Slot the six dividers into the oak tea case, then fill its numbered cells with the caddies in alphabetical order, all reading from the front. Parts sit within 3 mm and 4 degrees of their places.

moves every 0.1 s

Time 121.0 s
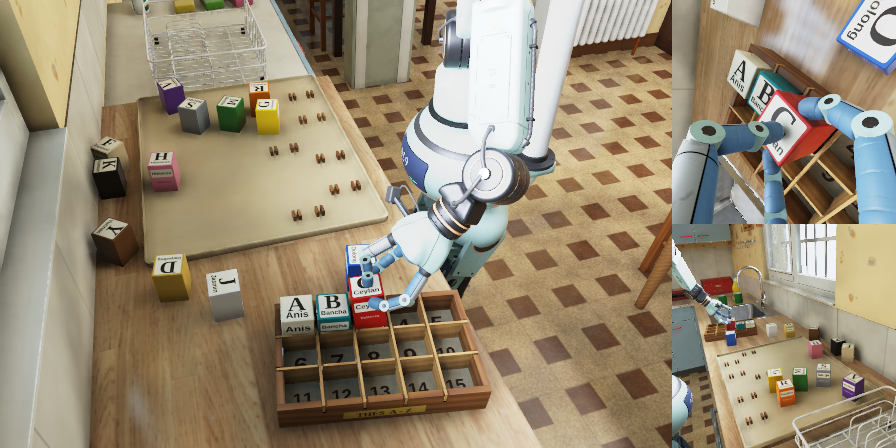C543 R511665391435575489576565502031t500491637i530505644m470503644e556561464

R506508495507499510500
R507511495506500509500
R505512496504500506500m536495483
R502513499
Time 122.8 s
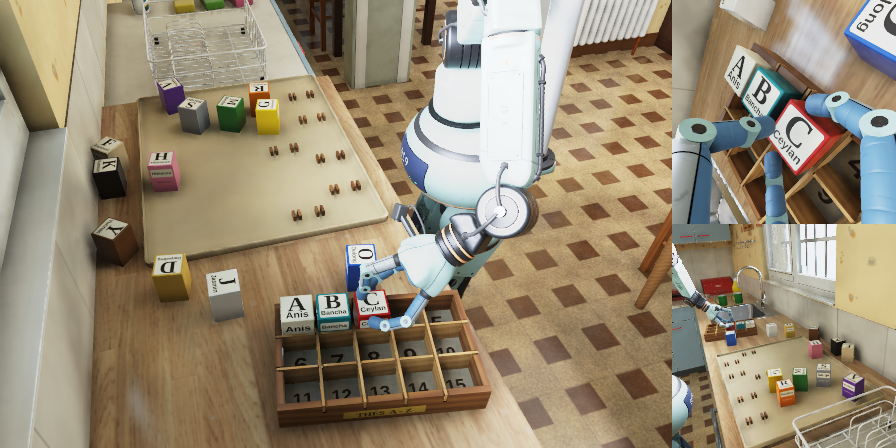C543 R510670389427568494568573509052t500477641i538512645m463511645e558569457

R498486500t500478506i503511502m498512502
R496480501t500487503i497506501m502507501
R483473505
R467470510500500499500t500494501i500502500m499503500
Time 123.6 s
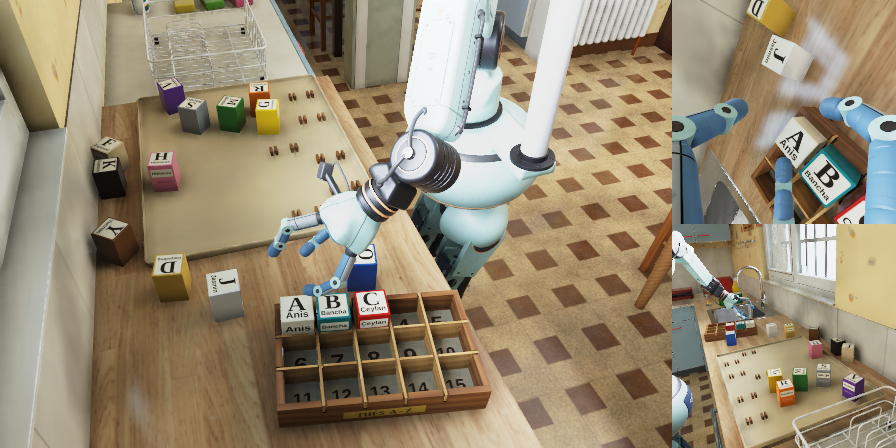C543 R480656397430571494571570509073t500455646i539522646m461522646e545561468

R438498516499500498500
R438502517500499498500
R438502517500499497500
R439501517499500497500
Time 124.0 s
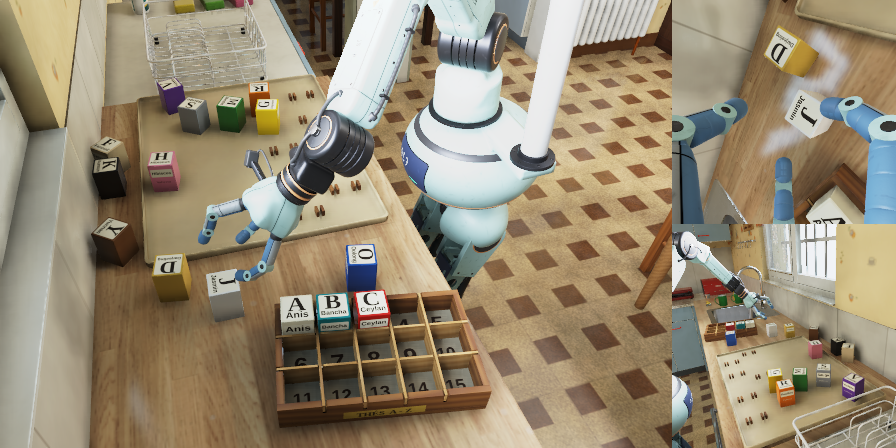C543 R453657404434575493574567509074t500455646i539522646m461522646e532563472

R440502518499500497500
R442505518500499498500
R449513514500499499500
R459520510
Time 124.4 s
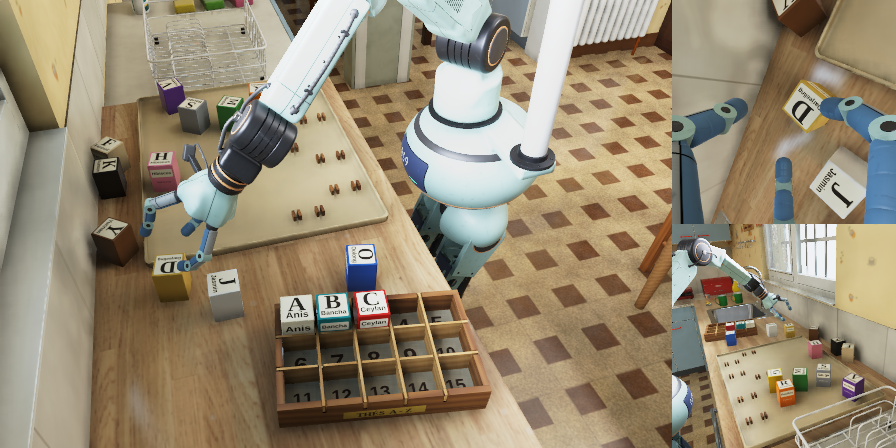C543 R432660410436577492576564510074t500455646i539522646m461522646e520570474

R476521506
R491518502
R499510500
R500504500500500500500
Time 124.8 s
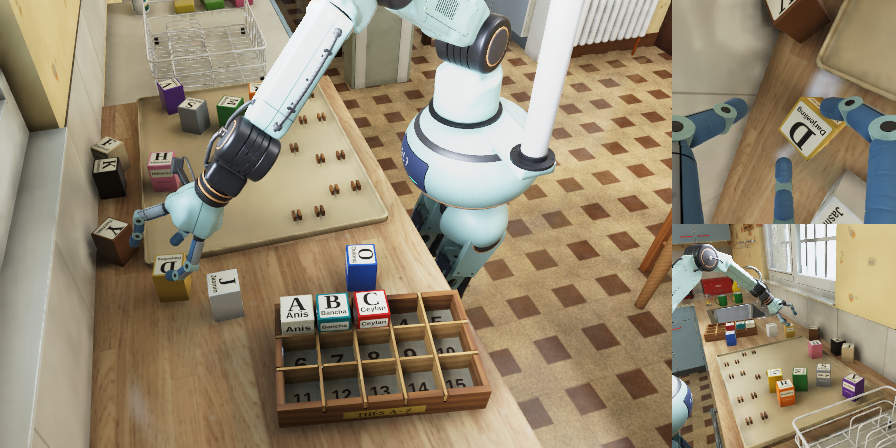C543 R425667412436576492576564510074t500455646i539522646m461522646e515575473

hold
hold
R500508500
R500515500t500504500i497499500m503498500
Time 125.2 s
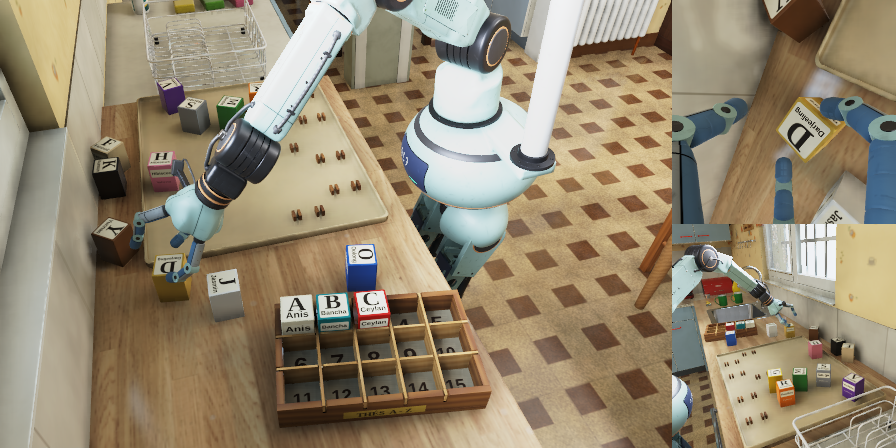C543 R425669412436577492576564510073t500455646i539522646m461522646e514576473

R499515500500501500500t500508499i490495499m510495499
R499510500t500503500i497499500m503499500
R500505500t500511498i486492497m514492497
Rt500498501i502501501m497501501
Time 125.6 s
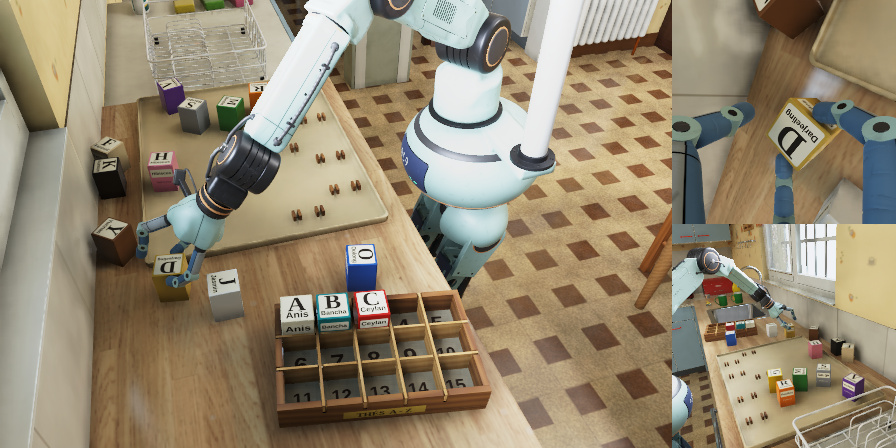C543 R425673412436577493576564509056t500465646i532517646m468517646e513578471

hold
Rt500494501i504504501m495504501
Rt500507500i495498500m505498500
Rt500512500i489494500m511495500
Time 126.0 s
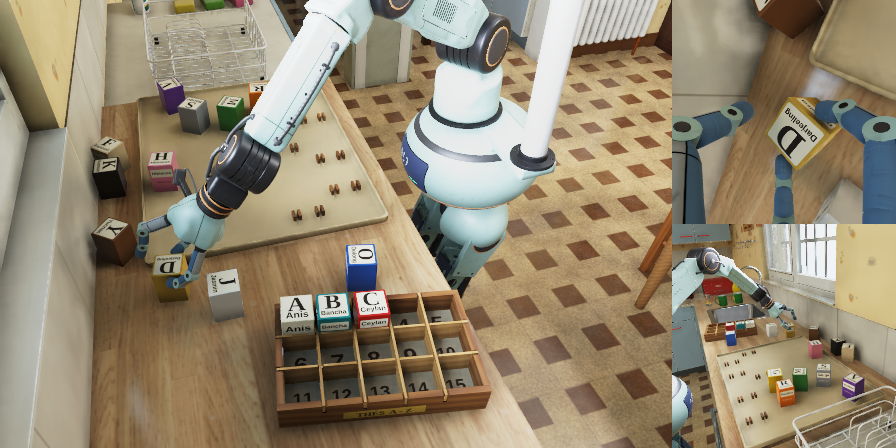C543 R425673412436577493576564509059t500464647i533519647m467519647e513578471

R501500500t500512500m511494500
R502499500t500502499i496498499m504498499
R504499501t500507496i484493493m515493494
R505499502t500517492i471485485m529486486
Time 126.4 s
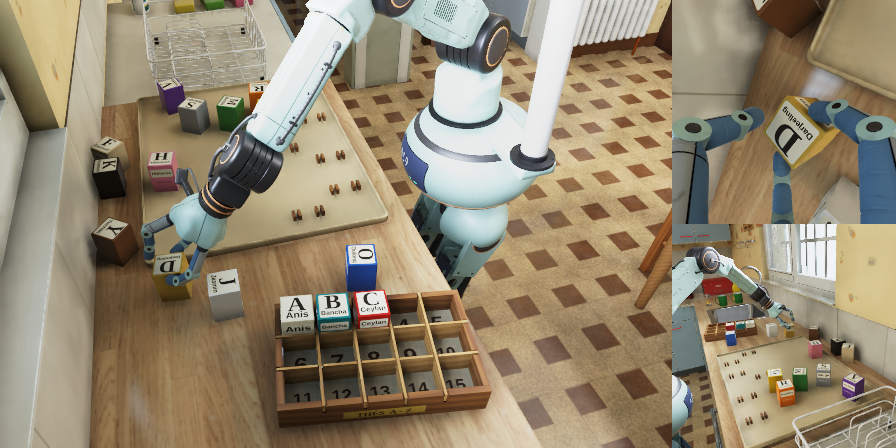C543 R426673412436577493576564509047t500474644i530514646m469514646e514578472

R505498501t500525488i463481478m537481478
R503490500t500517491m537485480
R502479500t500506497i464490482
R504463499t500499501i464492482
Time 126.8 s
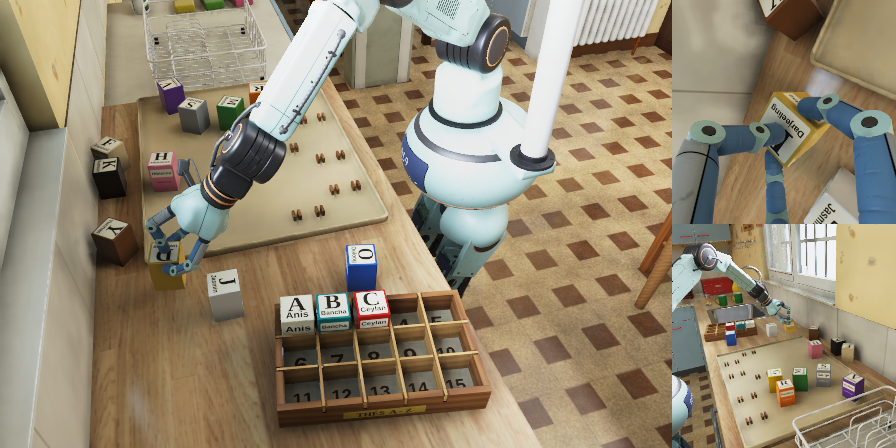C543 R427666412436577493576564509030t500492636i530504644m470505644e516574473

R510452498499501499500
R523453496494508494500
R534461495489515488500
R535474496486522484500i463494482m536493482
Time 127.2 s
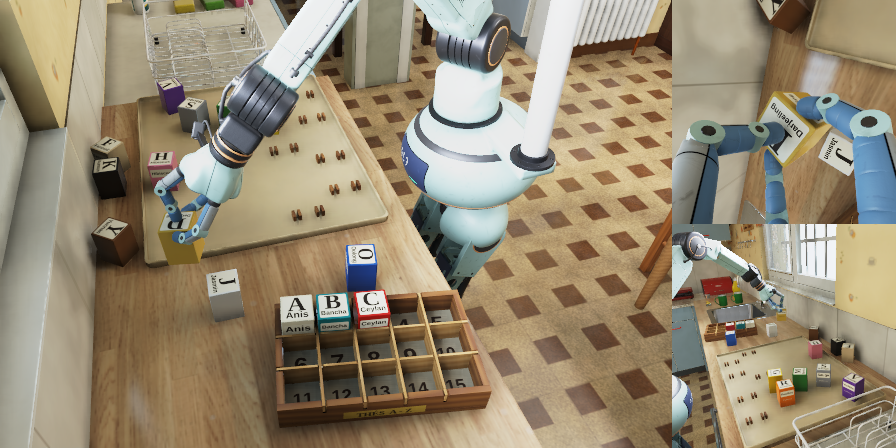C543 R438648411444582493583555490030t500492636i530504644m470505644e523564478

R531485498485527481500
R527493498486530480500
R526495498487531479500
R528496498489532479500m537494482
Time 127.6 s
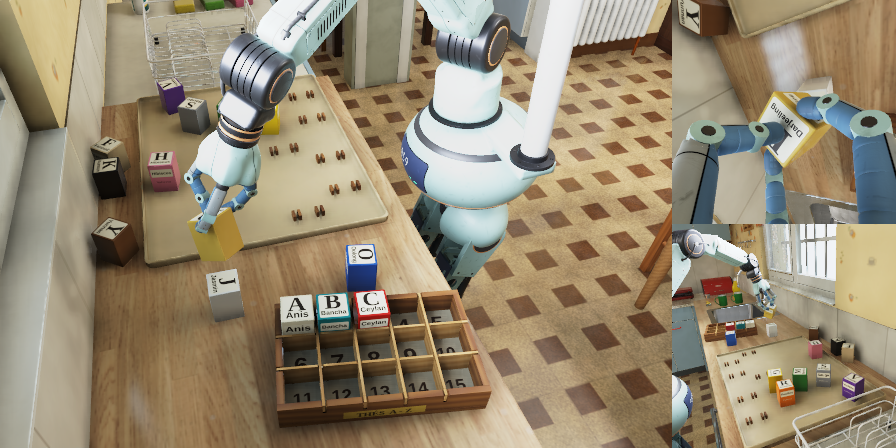C543 R451645410467594494579524444030t500492636i530504644m470505644e524562479

R530497499491532479500
R531499498493533480500
R530501497495534480500i463495482
R530502496498534480500
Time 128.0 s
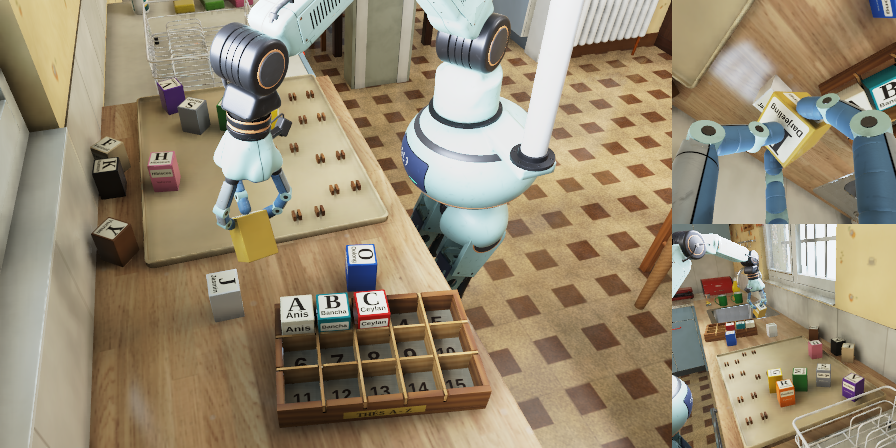C543 R465644409492600495546499411030t500491636i530504644m470505644e524563478

R531502495500534480500
R530502494503534480500
R530502494505534480500
R531502494507534480500
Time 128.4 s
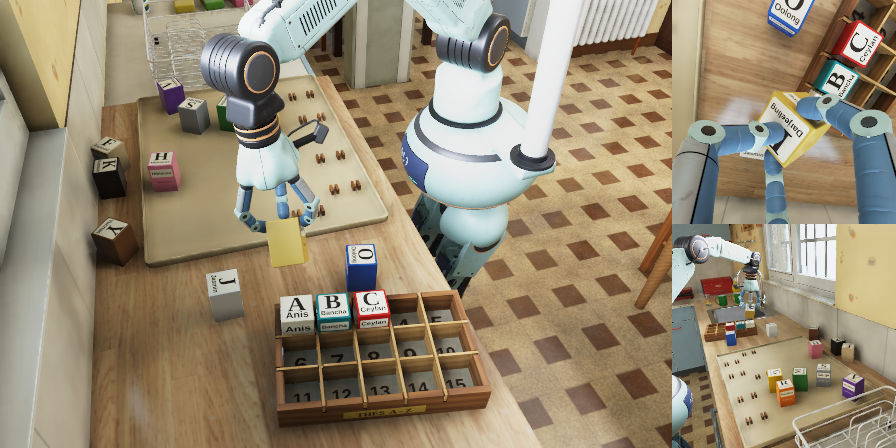C543 R479645406519598497497497400030t500491637i530504644m470505644e522567475

R532500494509533480500
R532500493511532481500t500499501i462495481
R532500492513532481500
R530500491515531481500m538495482
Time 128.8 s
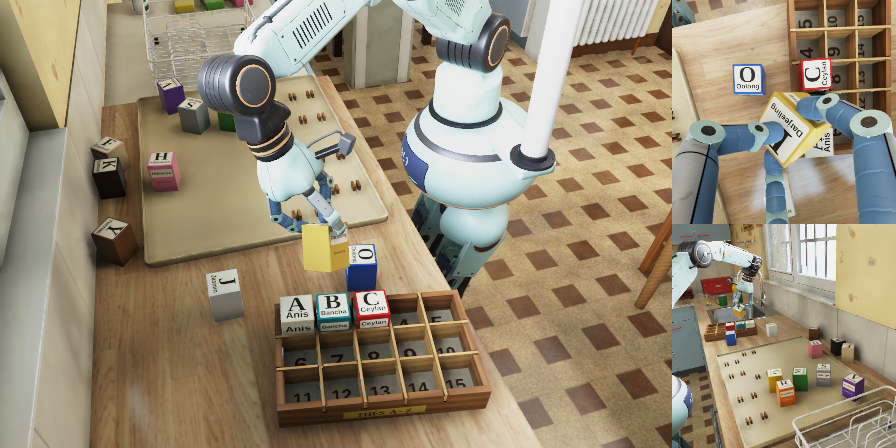C543 R494644403544590498453521414031t500491637i530504644m470505644e520571472

R529501490517530481500t500500501i462496482
R528501489520528481500
R528501488521527481500i462496481
R530503487523526481500
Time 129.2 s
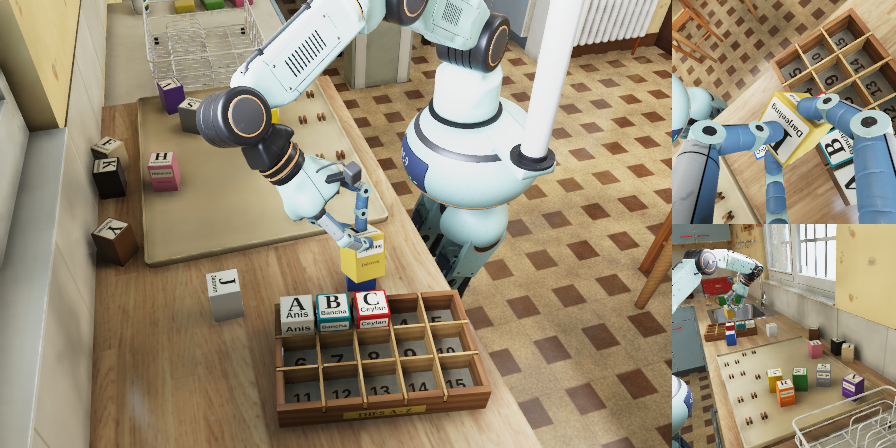C543 R507643398566575499435557450031t500491638i530504644m470505644e518579467

R531505487523523482500
R534512487520518486500
R534518489515513490500
R524521492508507494500
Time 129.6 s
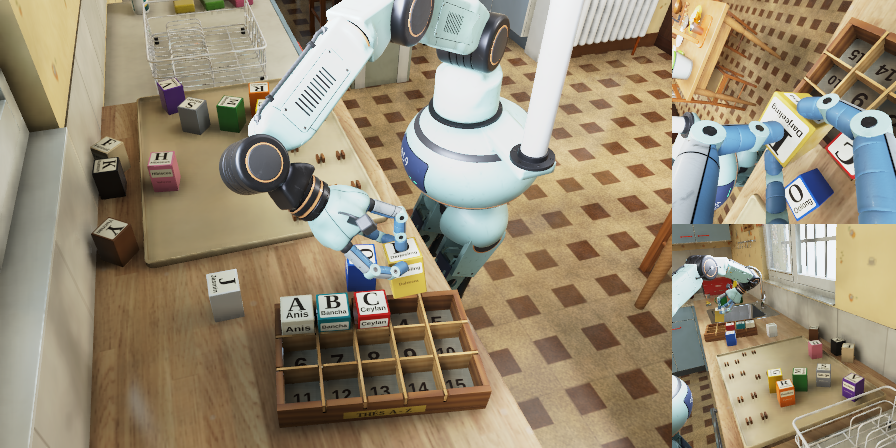C543 R522649393579561500439578484031t500491638i530504644m470505644e519585462

R509520496m538495481
R501513499
hold
hold
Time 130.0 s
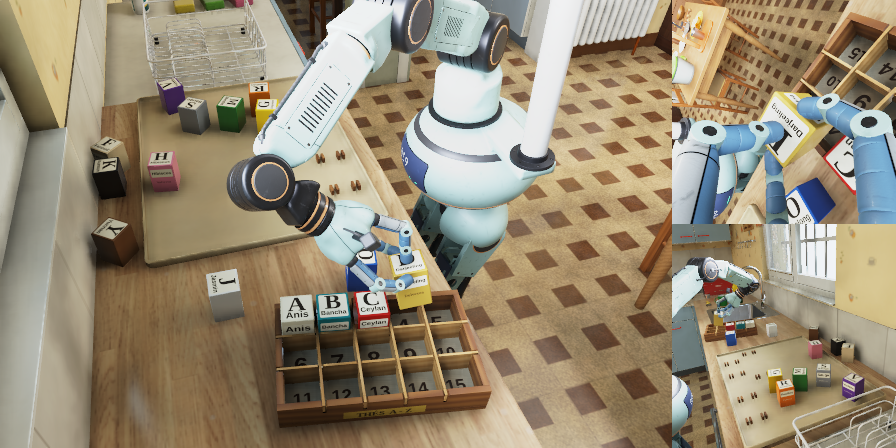C543 R522653392579561500440579485031t500491638i530504644m470505644e519587460

hold
R501510500500501503500
R501520500501501506500
R501520500501500505500
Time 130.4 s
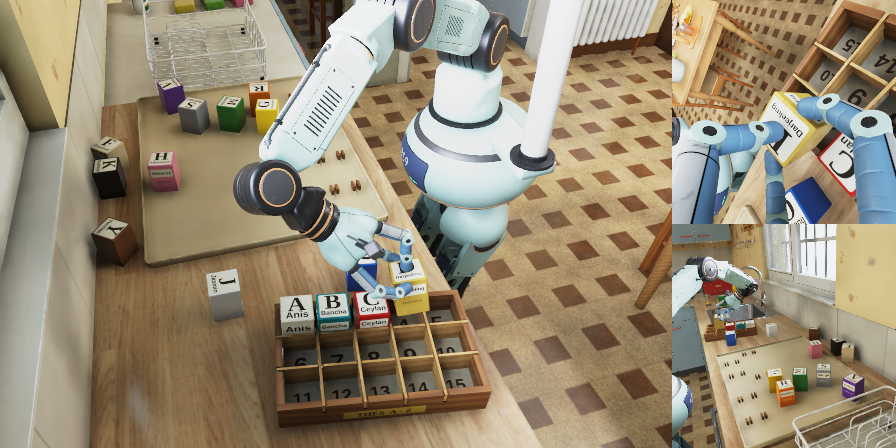C543 R523659392576565500436575486031t500491638i530504644m470505644e519587460

R500515500i461496481
R499510500
R499505501
R497502501
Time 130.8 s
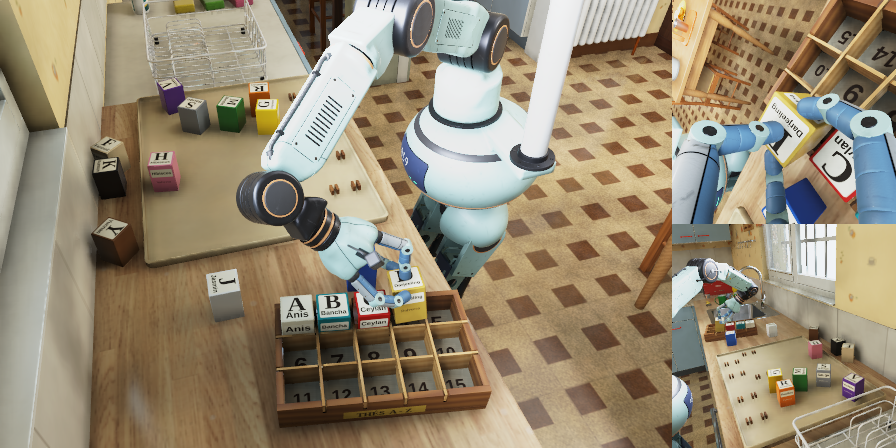C543 R523663392576565500435575486031t500491638i530504644m470505644e519588459

R495501502m539495481
R496502501
R499502499
R501504498502500502500
